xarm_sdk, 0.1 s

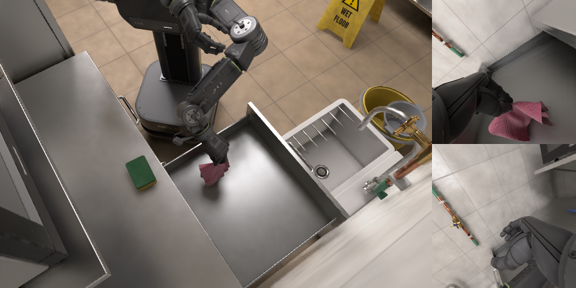R 450 321 499, 0 91 -42, 100 0 0, 44, tips 12 11 105, 20 68 106, 5 67 106, -8 34 56, -18 33 50. L 630 342 130, 11 8 -99, -41 -90 -11, 0, tips 12 -30 105, 20 -39 105, 5 -41 106, -8 -36 47, -18 -35 43. Camera 1042 416 1141, -42 -8 -90, -18 98 0
right.set_servo_cartesian([449.9, 321.1, 499.2, 179.7, -65.4, 90.0])
right.set_gripper_position(460)
right.move_thumb(12.4, 11.2, 104.5)
right.move_index(20.0, 67.5, 105.6)
right.move_middle(4.9, 67.3, 105.6)
right.move_ring(-8.0, 33.8, 55.7)
right.move_little(-17.7, 32.7, 49.8)
left.set_servo_cartesian([629.5, 342.0, 129.9, -173.4, -4.0, -24.9])
left.set_gripper_position(0)
left.move_thumb(12.3, -30.4, 105.1)
left.move_index(20.1, -39.3, 104.7)
left.move_middle(5.0, -40.6, 106.4)
left.move_ring(-8.5, -36.3, 47.1)
left.move_little(-18.4, -35.3, 42.9)

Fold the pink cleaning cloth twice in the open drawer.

right.set_servo_cartesian([449.8, 321.2, 499.1, 179.7, -65.4, 90.1])
right.move_thumb(12.5, 11.0, 104.5)
right.move_index(20.0, 67.7, 105.6)
right.move_ring(-8.0, 33.9, 55.9)
right.move_little(-17.5, 32.7, 49.8)
left.set_servo_cartesian([623.7, 331.5, 138.9, -172.5, -3.4, -25.0])
left.move_thumb(14.4, -48.7, 98.3)
left.move_index(17.4, -33.5, 102.0)
left.move_middle(4.2, -32.2, 102.1)
left.move_ring(-8.6, -36.5, 46.9)
left.move_little(-17.8, -34.5, 42.8)
